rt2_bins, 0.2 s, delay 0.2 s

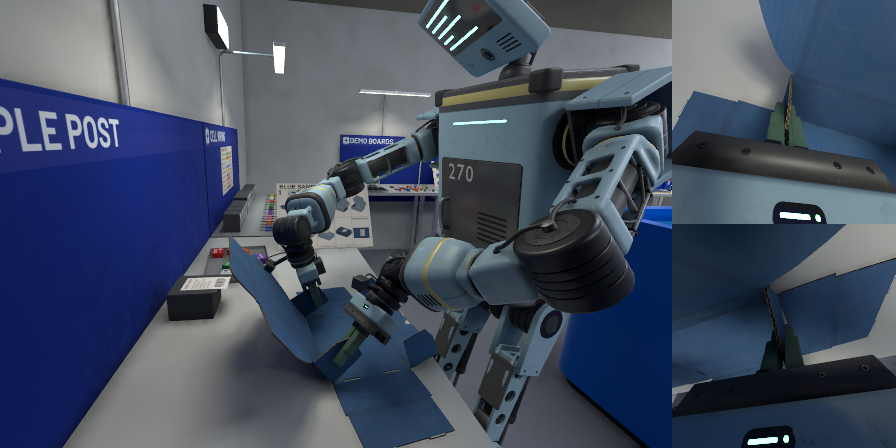R 445 -104 51, -33 -1 -95, -9 -100 4, 6. L 468 134 56, 69 13 -72, 10 -99 -8, 2. Base. Camera 658 644 460, -31 -92 -25, -95 32 3

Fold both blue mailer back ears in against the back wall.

0 128 128 128 128 128 128 254 128 128 127 128 128 128 162 128 128 128
